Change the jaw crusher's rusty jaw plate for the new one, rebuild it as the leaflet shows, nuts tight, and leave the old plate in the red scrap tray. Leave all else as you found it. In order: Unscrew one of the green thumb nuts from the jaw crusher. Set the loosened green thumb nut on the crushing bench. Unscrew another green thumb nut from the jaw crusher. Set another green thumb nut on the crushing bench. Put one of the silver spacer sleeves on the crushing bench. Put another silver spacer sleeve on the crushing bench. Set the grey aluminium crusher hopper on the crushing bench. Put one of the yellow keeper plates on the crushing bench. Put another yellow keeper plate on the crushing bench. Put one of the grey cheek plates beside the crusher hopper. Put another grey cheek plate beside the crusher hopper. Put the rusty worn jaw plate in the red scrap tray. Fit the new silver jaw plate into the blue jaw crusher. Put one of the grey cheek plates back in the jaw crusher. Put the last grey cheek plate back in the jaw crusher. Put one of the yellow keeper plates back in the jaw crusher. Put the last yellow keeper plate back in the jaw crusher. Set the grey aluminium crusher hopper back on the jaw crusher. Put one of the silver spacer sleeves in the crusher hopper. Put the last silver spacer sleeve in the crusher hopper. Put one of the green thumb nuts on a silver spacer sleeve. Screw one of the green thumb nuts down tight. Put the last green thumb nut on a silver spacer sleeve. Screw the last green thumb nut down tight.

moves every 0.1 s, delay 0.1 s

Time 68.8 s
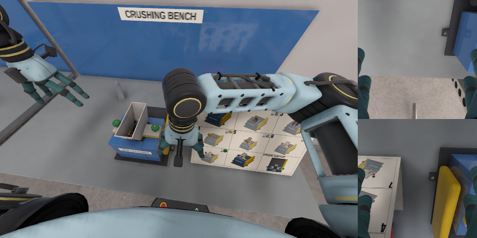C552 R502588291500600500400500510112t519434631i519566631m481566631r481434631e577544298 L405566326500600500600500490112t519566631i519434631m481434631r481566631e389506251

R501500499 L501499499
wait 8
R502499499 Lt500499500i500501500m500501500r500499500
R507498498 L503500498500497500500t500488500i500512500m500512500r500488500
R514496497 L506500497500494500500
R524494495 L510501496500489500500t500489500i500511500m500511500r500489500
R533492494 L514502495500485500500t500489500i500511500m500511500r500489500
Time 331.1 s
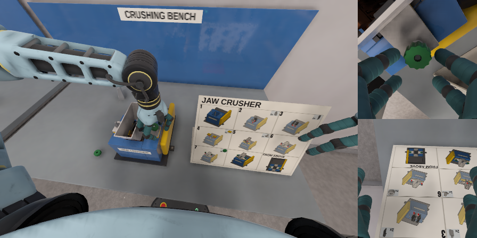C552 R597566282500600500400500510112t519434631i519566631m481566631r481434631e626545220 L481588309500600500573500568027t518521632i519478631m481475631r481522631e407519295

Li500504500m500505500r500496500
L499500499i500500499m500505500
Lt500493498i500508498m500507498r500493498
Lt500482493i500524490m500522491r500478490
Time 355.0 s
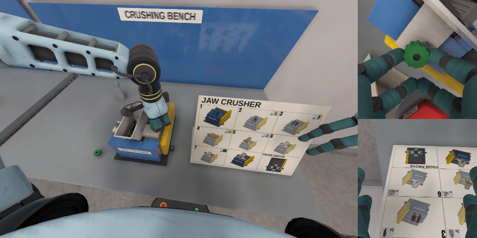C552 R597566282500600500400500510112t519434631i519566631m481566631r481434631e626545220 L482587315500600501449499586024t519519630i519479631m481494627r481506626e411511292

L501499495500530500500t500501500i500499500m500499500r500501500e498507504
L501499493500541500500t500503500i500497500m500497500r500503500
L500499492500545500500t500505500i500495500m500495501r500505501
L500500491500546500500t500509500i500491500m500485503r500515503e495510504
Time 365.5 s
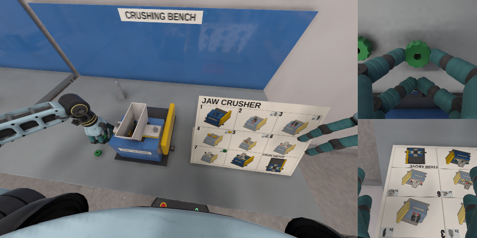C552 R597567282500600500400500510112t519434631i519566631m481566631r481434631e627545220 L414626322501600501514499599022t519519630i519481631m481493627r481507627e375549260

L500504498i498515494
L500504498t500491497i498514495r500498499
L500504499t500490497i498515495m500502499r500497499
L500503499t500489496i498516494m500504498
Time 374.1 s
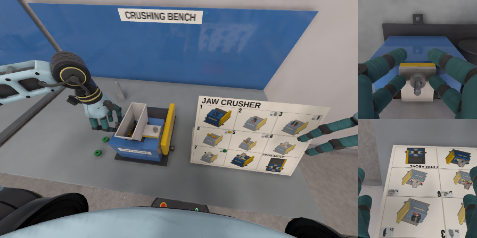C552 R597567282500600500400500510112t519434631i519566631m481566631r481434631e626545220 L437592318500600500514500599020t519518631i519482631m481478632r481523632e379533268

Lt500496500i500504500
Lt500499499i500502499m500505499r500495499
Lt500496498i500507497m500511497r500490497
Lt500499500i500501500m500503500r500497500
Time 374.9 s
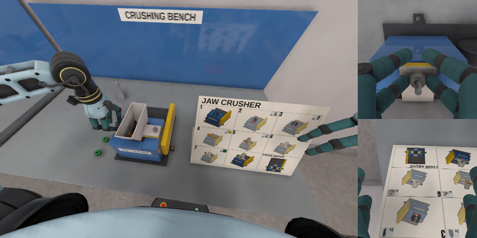C552 R597567282500600500400500510112t519434631i519566631m481566631r481434631e627545220 L437592318500600500514500599010t519513631i519487630m481484631r481518631e379533268

Lt500494497m500511496r500489496
Lt500495498i500508497m500512496r500488496
Lm500511496
L500499499i500504499
L500496499
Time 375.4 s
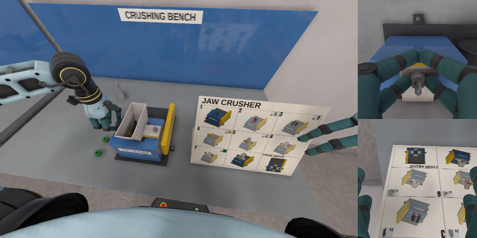C552 R597567282500600500400500510112t519434631i519566631m481566631r481434631e627545220 L437592318500600500514500599000t519508628i519495627m481486630r481516630e379533268

L500494499
L500493499
L500493498
L500493499
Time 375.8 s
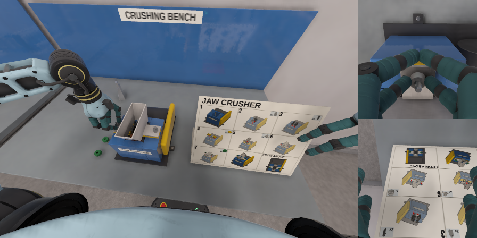C552 R597567282500600500400500510112t519434631i519566631m481566631r481434631e627545220 L437590318500600500514500599000t519508629i519495628m481486630r481516630e379533268

L500493499
L500493499
L499493499
L499492499
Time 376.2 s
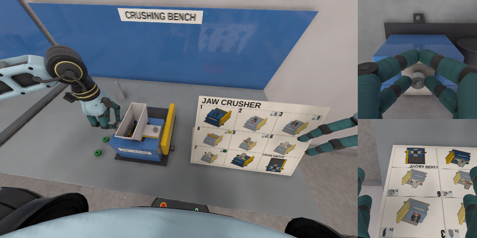C552 R597567282500600500400500510112t519434631i519566631m481566631r481434631e627545220 L437588318500600500514500599000t519508629i519495628m481486630r481516631e379532267

L500492499
L500492499
L500492499
L500492499
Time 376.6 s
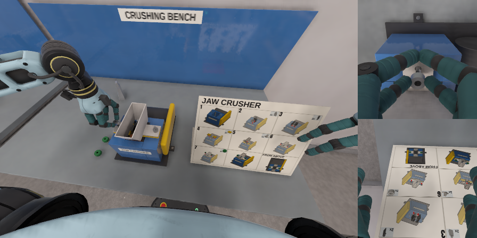C552 R597567282500600500400500510112t519434631i519566631m481566631r481434631e627545220 L437586318500600500514500599000t519508629i519495628m481486630r481516631e380531267

L500493499
hold
hold
hold
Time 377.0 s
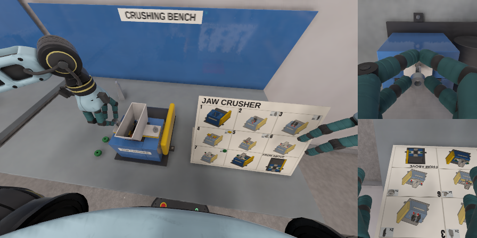C552 R597567282500600500400500510112t519434631i519566631m481566631r481434631e626545220 L437584318500600500514500599000t519508629i519495628m481486630r481516630e380531267

L493499501
L486498504
L475497508
L466498512
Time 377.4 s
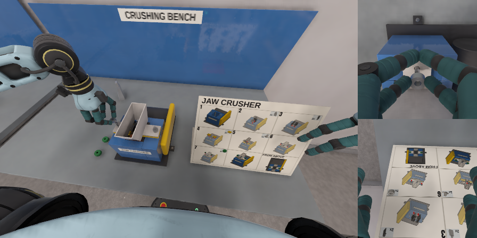C552 R597567282500600500400500510112t519434631i519566631m481566631r481434631e626545220 L433583319500600500514500599000t519508629i519495628m481486630r481516630e379533266

L458499516
L454502519
L454508521
L457514522
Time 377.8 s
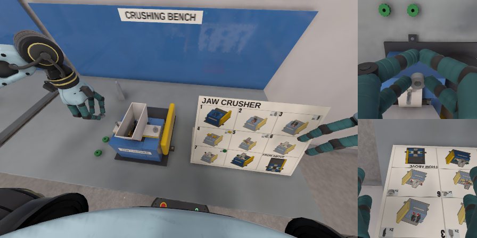C552 R597567282500600500400500510112t519434631i519566631m481566631r481434631e627545220 L419584325501600500514500599000t519508629i519495628m481486630r481516630e377538263

L464525521
L471534520
L480542519
L486546518e503502511
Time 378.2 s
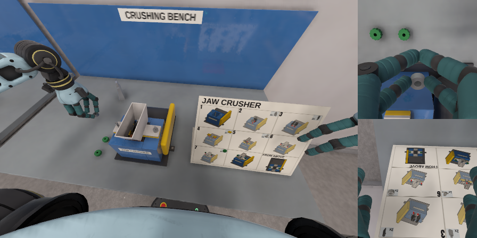C552 R597567282500600500400500510112t519434631i519566631m481566631r481434631e627545220 L409594333500600499514501599000t519508629i519495628m481486630r481516630e377539264

L490548516
L493549514502500500500
L495549510
L498548507
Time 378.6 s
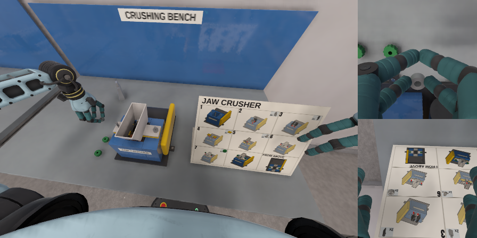C552 R597567282500600500400500510112t519434631i519566631m481566631r481434631e627545220 L406610338500600499514501599000t519508629i519495628m481486630r481516630e379539269

L500545503e507496515
L501541500
L501533498e507494513
L500524498
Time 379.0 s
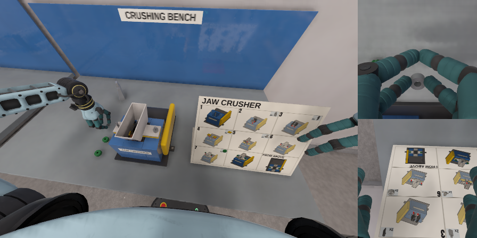C552 R597567282500600500400500510112t519434631i519566631m481566631r481434631e627545219 L406625339500600500514500599000t519508629i519495628m481486630r481516630e381538274

hold
L500506498
hold
L500500499
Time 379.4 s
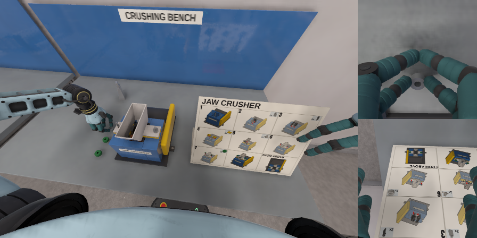C552 R597567282500600500400500510112t519434631i519566631m481566631r481434631e627545219 L406629338500600500514499599000t519508629i519495628m481486630r481516630e382538275

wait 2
L500500499
L500502499
L500503499
L500504500
L500504500
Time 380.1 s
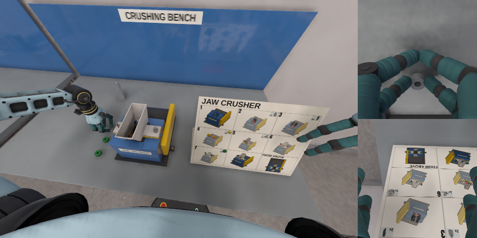C552 R597567282500600500400500510112t519434631i519566631m481566631r481434631e627545219 L406630339500600501514499599000t519508629i519495628m481486630r481516630e382538276

L500504499e504496505
L500503499
L500503499
L500502499e504495505
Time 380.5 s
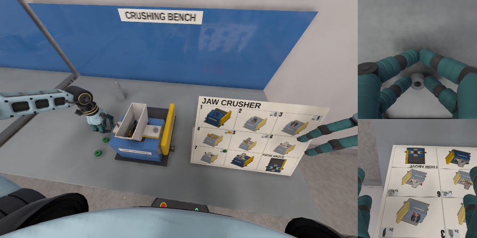C552 R597567282500600500400500510112t519434631i519566631m481566631r481434631e627545220 L406630339500600501514499599000t519508629i519495628m481486630r481516630e383536277

L500503500
hold
L500503499
L500499499
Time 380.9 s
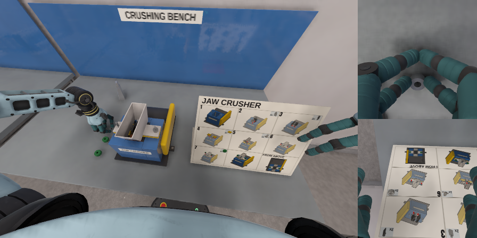C552 R597567282500600500400500510112t519434631i519566631m481566631r481434631e626545220 L406631339500600501514499599000t519508629i519495628m481486630r481515630e383535278

hold
hold
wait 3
Lt500498500i500502499m500510497r500490497
Lt500504501i500495501m500503498r500496498
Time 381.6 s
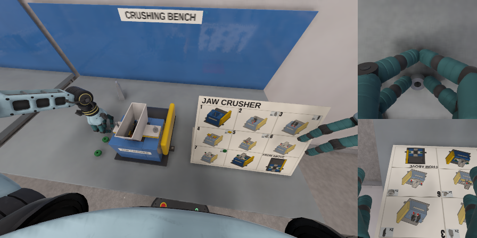C552 R597567282500600500400500510112t519434631i519566631m481566631r481434631e627545220 L406631339500600501514499599000t519508629i519495628m481486630r481515630e384535277

Lt500512502i500486503m500495500r500504500
Lt500515502i500482503m500491501r500508501
Lm500491501r500508501
hold
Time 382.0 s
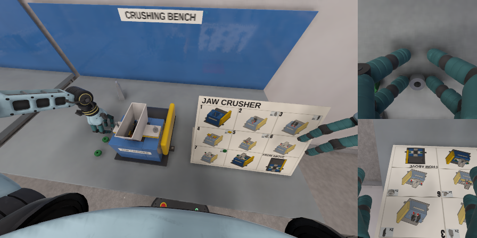C552 R597567282500600500400500510112t519434631i519566631m481566631r481434631e627545220 L406631339500600501514499599026t519522631i519480631m481479631r481521631e384535277

Lm500497500
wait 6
Lr500502500
hold
hold
L499493499r500499500
L499485499r500499500
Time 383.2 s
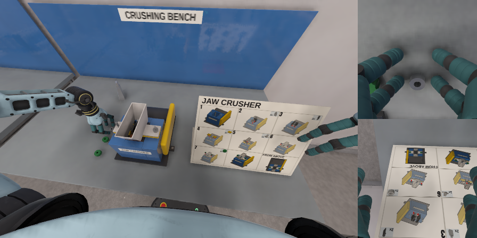C552 R597567282500600500400500510112t519434631i519566631m481566631r481434631e627545220 L406631339500600501514499599031t519524631i519477631m481476631r481525631e383535277

L499472499
L499461498
L499453498
L499448497
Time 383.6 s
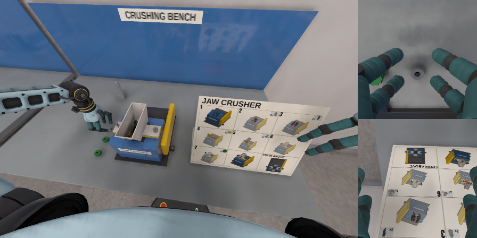C552 R597567282500600500400500510112t519434631i519566631m481566631r481434631e627545220 L406621339500600501514499599031t519524631i519477631m481476631r481524631e381533272

L501446497e495494486
L503446496
L509447493
L515448491
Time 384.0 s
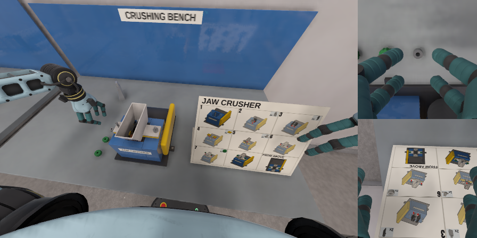C552 R597567282500600500400500510112t519434631i519566631m481566631r481434631e627545219 L406604338500600501514499599031t519524631i519477631m481476631r481524631e379532267

L522450487
L527453484
L530456482
L532458481e506484499
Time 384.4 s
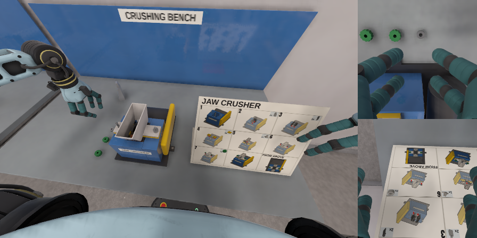C552 R597567282500600500400500510112t519434631i519566631m481566631r481434631e627545220 L413588334500600502514498599031t519524631i519477631m481476631r481524631e380528265

L535461481498500500500
L539465481
L544473481
L549481482
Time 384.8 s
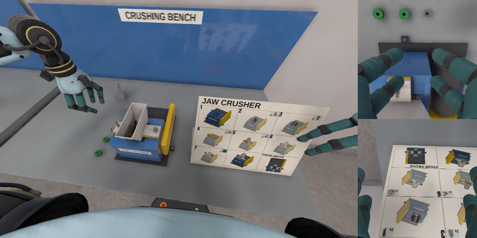C552 R597567282500600500400500510112t519434631i519566631m481566631r481434631e627545220 L425575328499600501514499599031t519524631i519477631m481476631r481524631e383520265

L552489483
L554493484e522476514
L554497485500500499500
L553498485
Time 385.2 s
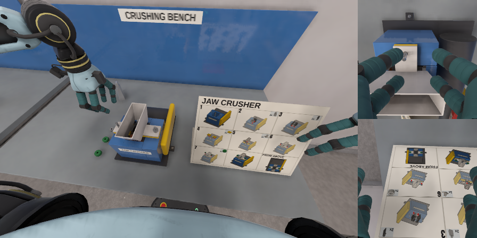C552 R597567282500600500400500510112t519434631i519566631m481566631r481434631e626545220 L442571323499600500514500599031t519524631i519477631m481476631r481524631e390511269

L554499485
L555499484e531478518
L556500484e531485523
L556501485e529494528
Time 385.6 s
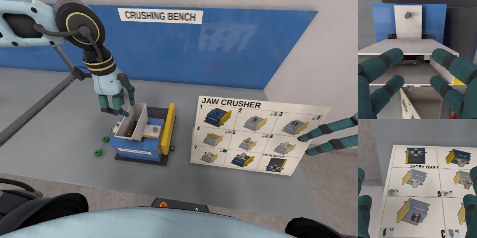C552 R597567282500600500400500510112t519434631i519566631m481566631r481434631e626545220 L460570318498600501514500599031t519524631i519477631m481476631r481524631e400504275

L555505485e529501532
L552510485e528507533
L540523486e520515533
L527536489e514519530
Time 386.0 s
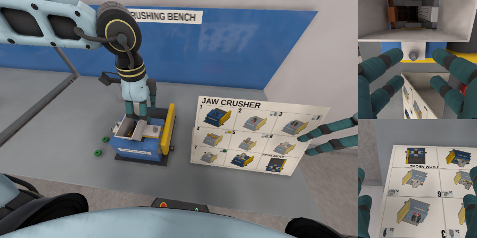C552 R597567282500600500400500510112t519434631i519566631m481566631r481434631e626545220 L478572313498600501514500599031t519524631i519477631m481476631r481524631e410504285

L514542493
L507540495
L502532496
L500523497
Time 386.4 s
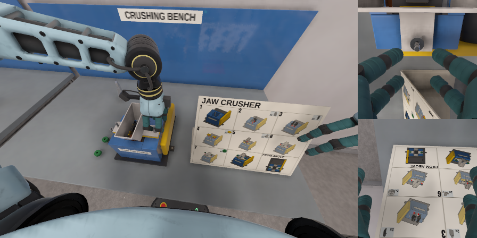C552 R597567282500600500400500510112t519434631i519566631m481566631r481434631e626545220 L483585311499600500514500599031t519524631i519477631m481476631r481524631e413509291

L499514498
hold
hold
hold
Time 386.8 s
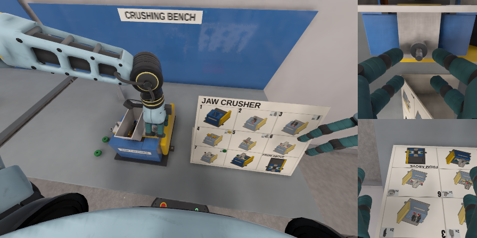C552 R597567282500600500400500510112t519434631i519566631m481566631r481434631e626545220 L483590311500600500514500599031t519524631i519477631m481476631r481524631e413510292

hold
hold
hold
L498500499
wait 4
L499501500
hold
L499502501
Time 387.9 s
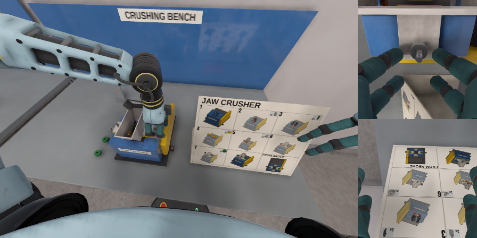C552 R597567282500600500400500510112t519434631i519566631m481566631r481434631e626545220 L483590311500600500514500599031t519524631i519477631m481476631r481524631e413510292

L500502501
L500502500
L499502500
L499503499
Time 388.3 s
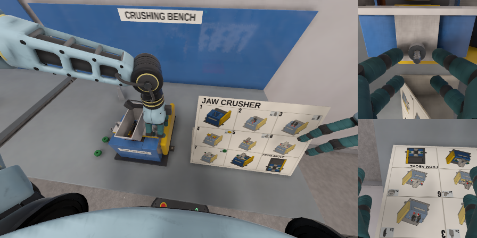C552 R597567282500600500400500510112t519434631i519566631m481566631r481434631e626545220 L483591312500600500514500599031t519524631i519477631m481476631r481524631e414510293

L498503499
L499504499
L498504500
L498504500
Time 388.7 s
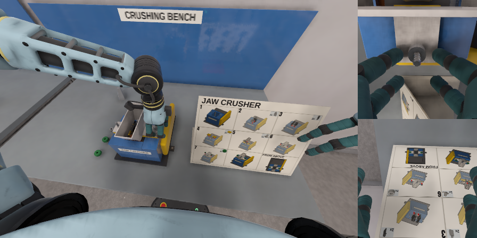C552 R597567282500600500400500510112t519434631i519566631m481566631r481434631e626545220 L483592312500600500514500599031t519524631i519477631m481476631r481524631e414510293

L498503500
L499500499
hold
hold
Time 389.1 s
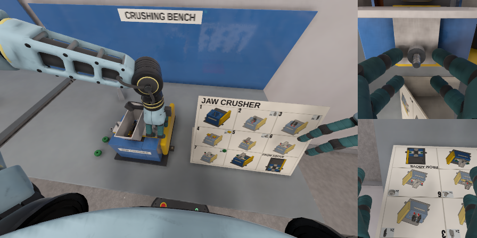C552 R597567282500600500400500510112t519434631i519566631m481566631r481434631e626545220 L483593312500600500514500599031t519524631i519477631m481476631r481524631e414510293

hold
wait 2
L498500500t500491500i500509500m500509500r500490500
L498500500500500499500t500498499i500503499m500503499r500496499
Lt500496499i500508498m500507498r500493498
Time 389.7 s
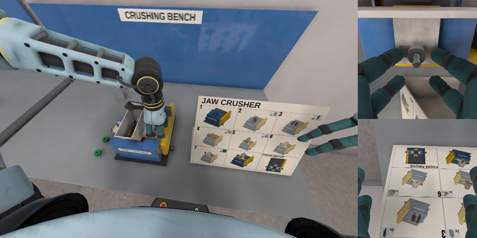C552 R597567282500600500400500510112t519434631i519566631m481566631r481434631e626545220 L483592312500600500514500599029t518521631i519477632m481480631r481519631e413510293

Lt500494497i500513495m500509496r500491496
Lt500493498
Li500513496m500506498
hold
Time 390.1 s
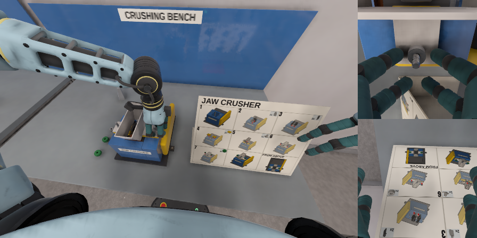C552 R597567282500600500400500510112t519434631i519566631m481566631r481434631e626545220 L482593312500600500514500599029t518522631i519477631m481488627r481511628e413510293

Lr500499500
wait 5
L499498499
L499496499
L499493499
L499492499
